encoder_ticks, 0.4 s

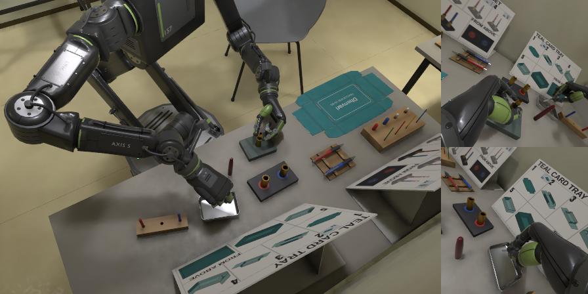R joints 99 73 -115 111 54 -36 57, 512 -317 819, 13 12 -98, 99 6 13, 0, tips 16 42 123, 23 47 125, 6 49 125, -10 43 56, -22 42 51. L joints 18 14 -35 102 44 -35 58, 483 -78 808, 1 -95 -31, -100 0 0, 7, tips 15 -31 124, 15 -62 126, 6 -44 74, -10 -40 66, -21 -39 59. Torso joints 314. Base. Camera 714 -633 1640, -31 45 -84, 80 60 3
3173,2878,738,3309,2658,1635,2691,0,16,42,123,23,47,125,6,49,125,-10,43,56,-22,42,51,2253,2208,1648,3211,2549,1654,2704,7,15,-31,124,15,-62,126,6,-44,74,-10,-40,66,-21,-39,59,314,0,0,2048

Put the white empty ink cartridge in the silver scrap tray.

3146,2861,739,3288,2632,1654,2712,0,16,48,121,22,45,124,6,46,123,-10,42,56,-21,41,52,2252,2208,1648,3211,2548,1654,2704,7,15,-32,124,16,-62,125,6,-43,74,-10,-40,66,-21,-39,59,314,0,0,2048
